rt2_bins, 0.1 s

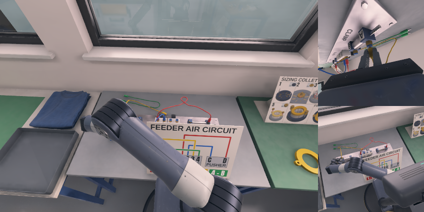R 485 406 85, 63 -47 -61, 59 80 0, 13. Base. Camera 16 160 781, 63 4 -78, 6 -100 0

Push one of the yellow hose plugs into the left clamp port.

0 128 128 127 128 128 128 255 128 128 128
